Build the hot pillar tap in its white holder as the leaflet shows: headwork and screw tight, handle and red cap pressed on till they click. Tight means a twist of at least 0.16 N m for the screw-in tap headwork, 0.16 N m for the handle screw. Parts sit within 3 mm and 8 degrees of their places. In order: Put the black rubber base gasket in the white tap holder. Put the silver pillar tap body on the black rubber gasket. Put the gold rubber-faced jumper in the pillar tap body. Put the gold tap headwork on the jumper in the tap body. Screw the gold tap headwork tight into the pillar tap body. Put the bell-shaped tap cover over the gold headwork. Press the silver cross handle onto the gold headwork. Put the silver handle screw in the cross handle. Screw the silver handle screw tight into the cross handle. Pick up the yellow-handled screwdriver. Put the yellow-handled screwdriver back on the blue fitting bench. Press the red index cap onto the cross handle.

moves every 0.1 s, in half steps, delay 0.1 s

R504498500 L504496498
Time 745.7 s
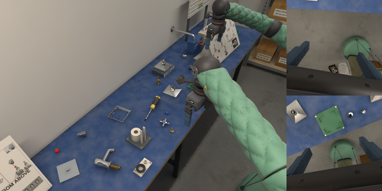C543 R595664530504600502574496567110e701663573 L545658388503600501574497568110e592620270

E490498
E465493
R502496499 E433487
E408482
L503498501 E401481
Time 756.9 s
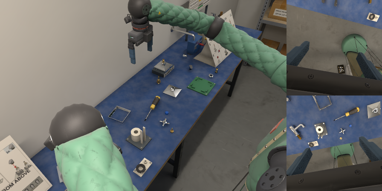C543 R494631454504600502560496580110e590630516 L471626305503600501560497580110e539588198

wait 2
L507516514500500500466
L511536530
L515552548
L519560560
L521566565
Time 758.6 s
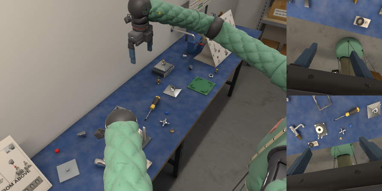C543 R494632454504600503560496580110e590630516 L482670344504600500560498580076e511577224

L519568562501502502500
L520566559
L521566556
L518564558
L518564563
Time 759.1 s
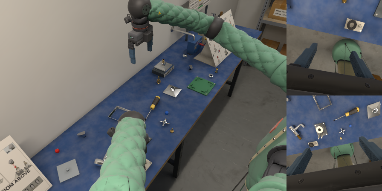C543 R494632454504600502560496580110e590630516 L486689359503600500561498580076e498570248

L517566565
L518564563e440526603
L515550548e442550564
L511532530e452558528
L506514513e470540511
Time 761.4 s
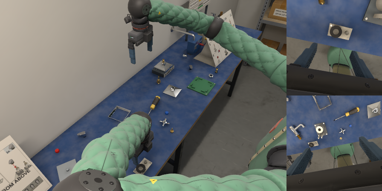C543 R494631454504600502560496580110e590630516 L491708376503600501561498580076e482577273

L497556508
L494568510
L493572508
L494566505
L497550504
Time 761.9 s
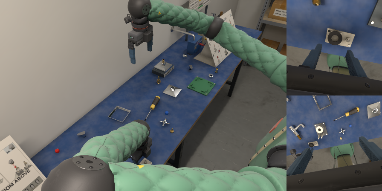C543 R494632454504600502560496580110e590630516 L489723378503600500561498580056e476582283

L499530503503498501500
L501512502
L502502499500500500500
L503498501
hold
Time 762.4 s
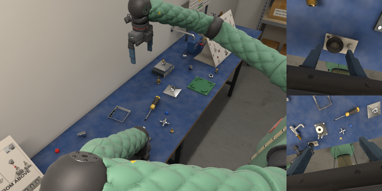C543 R494631454504600503560496580110e590630516 L488732379503600502560497580056e473587287

hold
hold
L504496498
hold
L504496500
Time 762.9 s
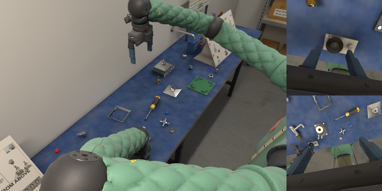C543 R494632454504600502560496580110e590630516 L488732379503600501560497580056e473587287

hold
hold
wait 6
L502498499500500500494
L503504501
L503508501
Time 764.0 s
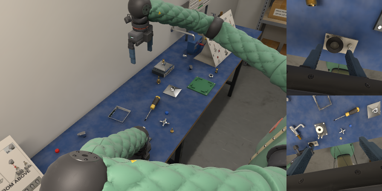C543 R494631454504600502560496580110e590630516 L488732379503600501560497580050e473587287

L501508502
L501508502
L503508501
L503508501
L502508499
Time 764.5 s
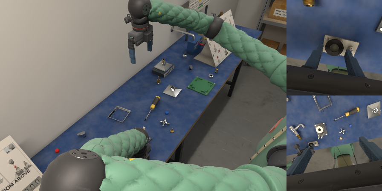C543 R494632454504600502560496580110e590630516 L488735379503600501560497580050e472588289

L502510499
L503508501
L503508501
L503510501
L502512499
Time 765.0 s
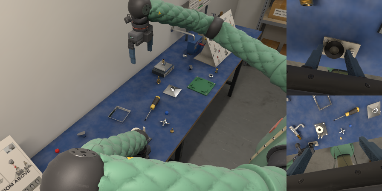C543 R494631454504600502560496580110e590630516 L488738379504600501560497580050e471590291

L501508502
L503498501
L502498499
hold
hold
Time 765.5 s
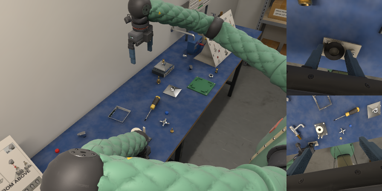C543 R494632454504600503560496580110e590630516 L488739379504600502560497580050e471591291

hold
hold
L502498499501500502496
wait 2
L503498501
L503498501
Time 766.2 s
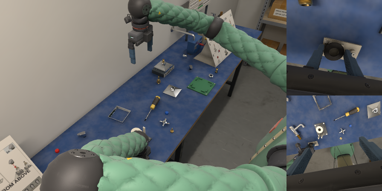C543 R494631454504600502560496580110e590630516 L488739379503600502560496580046e471591291

Le493516504
L504498498e490524494
Le491522495
hold
L503498501
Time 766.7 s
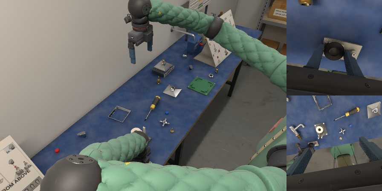C543 R494631454504600502560496580110e590630516 L488739379503600502560497580046e470593289

L503498501498500501497
hold
L503496501500500500500
hold
L504498500500500500497
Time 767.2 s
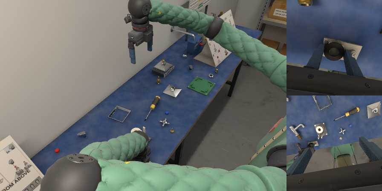C543 R494632454504600502560496580110e590630516 L488739379503600501560497580045e470593290

L504498500
L503498501500500500497
hold
hold
hold
L503474501
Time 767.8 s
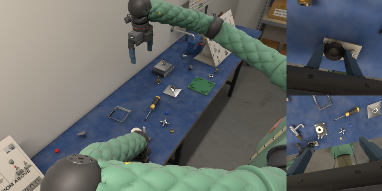C543 R494631454504600502560496580110e590630516 L488739379503600501560497580045e470593290

L500452504
L498434519
L497426530
L494422546
L489422555
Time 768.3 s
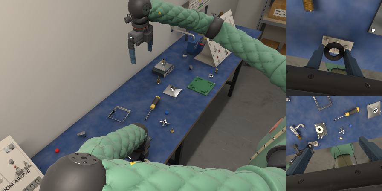C543 R494631454504600503560496580110e590630516 L487727383503600502560497580045e473587287

L485426561e495504516
L485432559e487526513
L486450563e486518534
L492464573e491504567
L499478588e490502588
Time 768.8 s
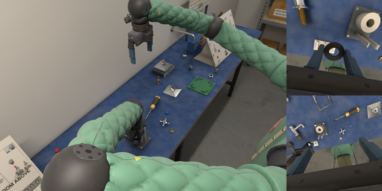C543 R494632454504600503560496580110e590630516 L483710398503600501560497580045e474584290

L500490596e487516600
L501500593e481532592
L501506584501500502500e473556576
L500530558e468574554
L499554530e468580538
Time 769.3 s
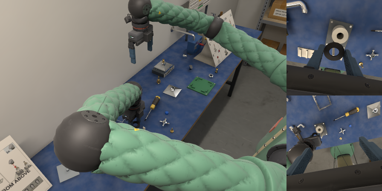C543 R494632454504600502560496580110e590630516 L482708422503600501560498580045e471587311

L500554509e475566526
L502540499e484544517
L504520498e491530513
hold
hold
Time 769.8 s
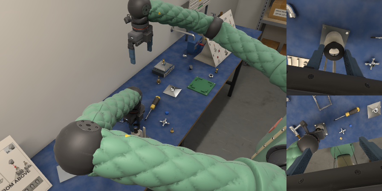C543 R494632454504600503560496580110e590630516 L482720425503600501560497580045e467599315

hold
L502498499
L502502499
L502506499
L504508498
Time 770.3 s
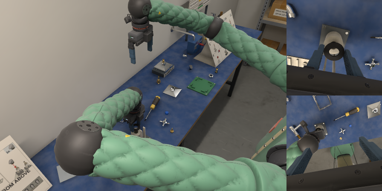C543 R494632454504600502560496580110e590630516 L482720425503600501560497580045e467599315

L504508498
L504508498
L504508498
L504510498
L502510499
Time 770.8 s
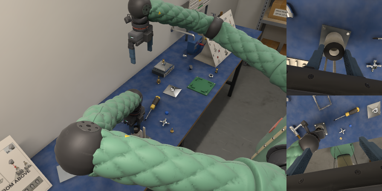C543 R494631454504600502560496580110e590630516 L482723425503600501560497580045e466601316

L502510499e492524511
L504508498e492526511
hold
L502500499
L502500499
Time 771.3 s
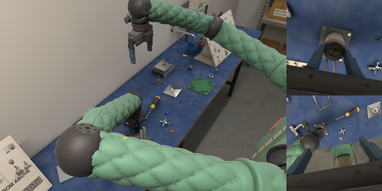C543 R494632454504600502560496580110e590630516 L482726424503600501560497580045e465603316

L504500500
L504500500
L504500498
L501502497
hold
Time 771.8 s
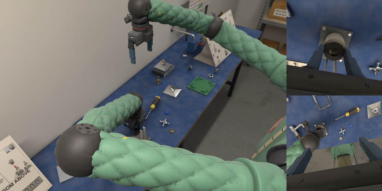C543 R494632454504600502560496580110e590630516 L482727424503600501560497580045e465603316

L502500499
L502500499
hold
hold
L504498498
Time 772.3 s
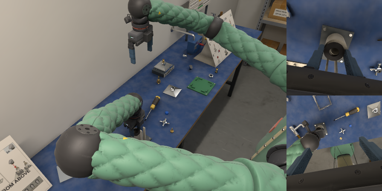C543 R494631454504600502560496580110e590630516 L481728424503600501560497580045e465604316

hold
hold
hold
L503492501
L504488503
hold
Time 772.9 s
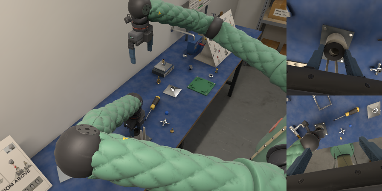C543 R494632454504600502560496580110e590630516 L482727424503600501560497580045e465604316

hold
hold
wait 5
L503494501505500497500
L503494501509500496500
L502496499507500496500
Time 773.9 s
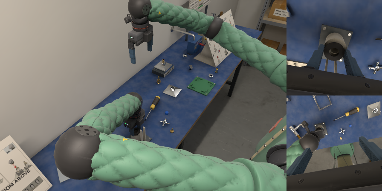C543 R494632454504600502560496580110e590630516 L482727424504600504560494580045e465603315

hold
hold
hold
hold
hold
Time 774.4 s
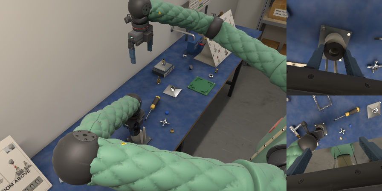C543 R494632454504600502560496580110e590630516 L482727424505600506560492579045e465604312

L503496501
L504498504
hold
L504500503e499508521
L503500501e499506516
L502500499
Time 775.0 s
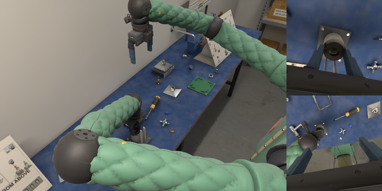C543 R494632454504600502560496580110e590630516 L482727425505600506560492579045e465604313

L501500497
hold
L502500499
L503500501
hold
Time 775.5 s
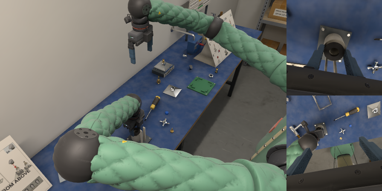C543 R494631454504600503560496580110e590630516 L482728425505600506560492579045e465604314

hold
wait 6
L505498502
hold
L504498503500500500509
L503498501
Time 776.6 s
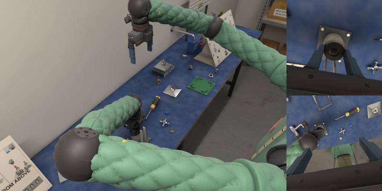C543 R494632454504600502560496580110e590630516 L482728425505600506560492579045e465604314

hold
hold
hold
hold
L502482499
L502464499
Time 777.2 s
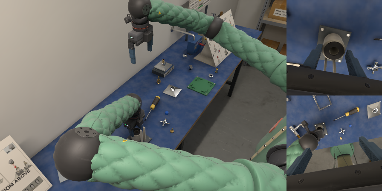C543 R494632454504600502560496580110e590630516 L482728425505600506560492580054e465604314

L501444497
L502436495
L499432489
L495438485
L494450487
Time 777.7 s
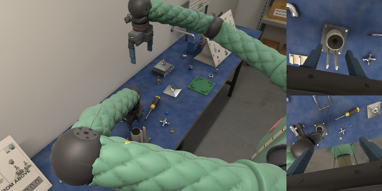C543 R494631454504600502560496580110e590630516 L481713423505600506560492579054e467597309

L496468493
L499482498
hold
hold
hold
L504496498
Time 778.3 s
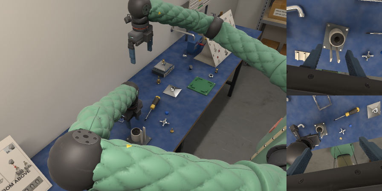C543 R494632454504600502560496580110e590630516 L480708422505600506560492579054e468594305

L501496497
L498496496
L495494494499498503500
L493490490
L488488486499498503500
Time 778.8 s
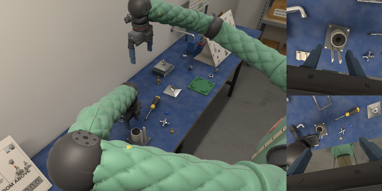C543 R494631454504600502560496580110e590630516 L479707421505600506560493580054e469594304

L484486481499498503500
L480484478498496505500
L478482473498496505500
L474480470496496506500
L470480466496494506500
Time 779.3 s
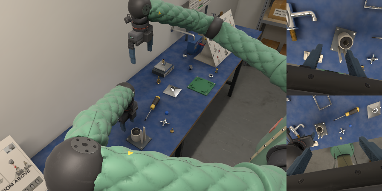C543 R494631454504600502560496580110e590630516 L473704415501600505558496582054e470592298

L468476462496494506500e507488483
L465474457496494506500e509486478
L466472454496494506500e510486475
L464472451496492506500e511488472
L463468447496492506500e512488470
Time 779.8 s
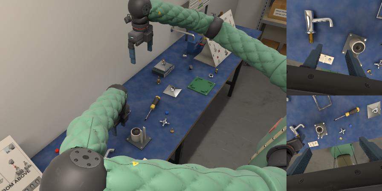C543 R494632454504600502560496580110e590630516 L463698404496600502553501585054e473587289

L460468442496490506500e512488465
L462466436495490507500e514488464
L464466435495490507500e515490463
L465466433496490506500e517490463
L463464429496490506500e519490457
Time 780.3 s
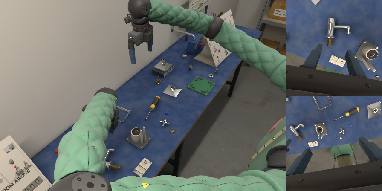C543 R494632454504600502560496580110e590630516 L452690388490599498545506589054e478582275

L466464427496490506500e518492455
L469466424496488506500e520496454
L473468422496488504500e521496456
L474470419496488504500e522500454
L475470418497488504500e523502451
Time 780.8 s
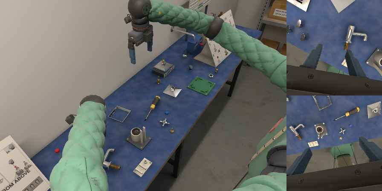C543 R494632454504600502560496580110e590630516 L443682367486599494536510593054e486580258

L480472419497488504500e523506451
L484476419497488504500e523508451
L489478419498488501500e523512453
L492482421498490501500e523514453
L494486425498490501500e521518456
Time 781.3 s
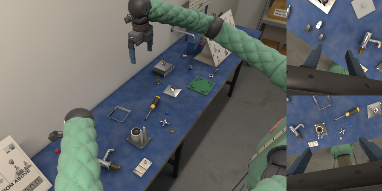C543 R494632454504600502560496580110e590630516 L437677345485599492525512596054e495582240

L497488426499490498500e521520456
L500492428499490498500e519524457
L504496431499490498500e519528457
L506500435501490497500e518532460
L508504440501492497500
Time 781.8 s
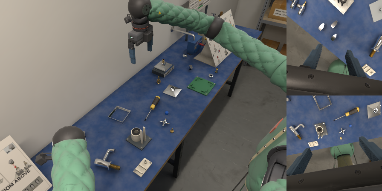C543 R494632454504600502560496580110e590630516 L436676327487599491517511598054e503590223

L510508444500494496500
L514510451502494495500
L515514457502494495500
L516516461502496495500
L519518466502498495500e505544478
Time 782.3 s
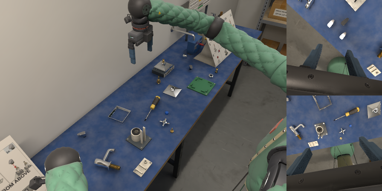C543 R494631454504600502560496580110e590630516 L438679314491599493512508599054e509602211

L520520472504498494500e503550479
L520520477502498495500e498552483
L519522484502500495500e494556487
L520522490504502494500e492564488
L521522497503502492500e487574491
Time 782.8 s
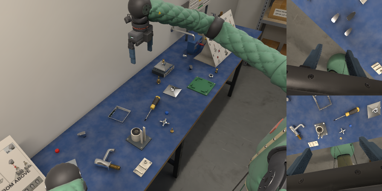C543 R494631454504600502560496580110e590630516 L442686308497600496512505599054e512614203

L519522502502502495500e480584496
L520522508502504495500e479590497
L520520513504506494500e477590503
L519518515504506494500e475588508
L519518520502506495500e475586508
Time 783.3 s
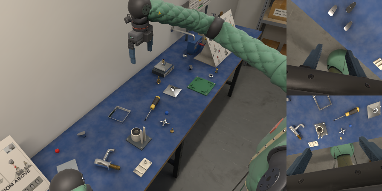C543 R494631454504600502560496580110e590630516 L447693309503600499515501599054e511627201

L518518522502508495500e471586514
L517514525503508496500e472578516
L517512525503508496500
L518510527503508496500
Re489504492 L516508528501508497500e471570523
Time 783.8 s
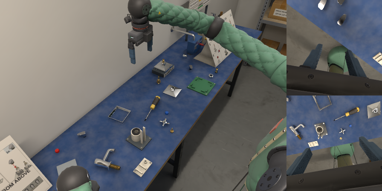C543 R494631454504600502560496580110e590630516 L450697316508600500522498598054e507641203

L515508530501508497500e469564527
L517506534501510497500
L517506534501510497500
L515504530499508498500e470546530
L512500530500508500500e472538529
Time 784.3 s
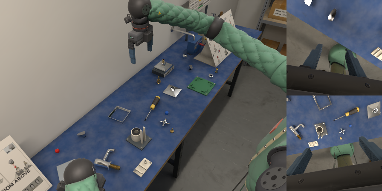C543 R494632454504600502560496580110e590630516 L454700324510599500529497596054e502652207

L511498528500508500500e475534526
L512498525500508500500e476536528
L512498525500508500500e475530530
L512498525500506500500e475526530
L509496522500506500500e478524527
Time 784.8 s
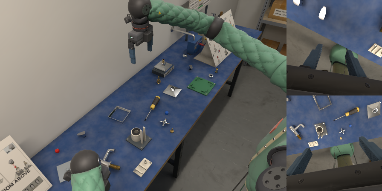C543 R494631454504600503560496580110e590630516 L456701331510599499536497593054e497658213

L510496520500506500500e478522529
L509496518500506500500e481520525
L509496518500506500500e481520525
L507496514e485516519
L506496513500502500500e485514519
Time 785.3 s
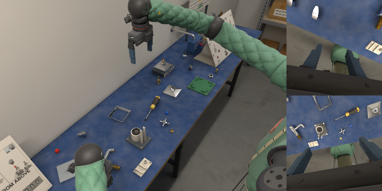C543 R494631454504600502560496580110e590630516 L458700336511599499541497591054e493661217

L505494511500504500500
L506496508
L504496504
hold
hold
L494500519499500498497
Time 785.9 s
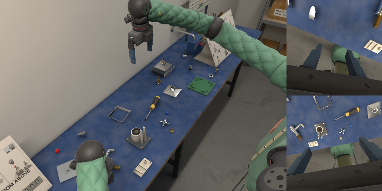C543 R494631454504600502560496580110e590630516 L459700338511599498543497590054e492662219

L484506539497498495500
L476512561496498491497
L472514570493496490500
L471516572495496489500e447538595
L471514572495496489500e450510587
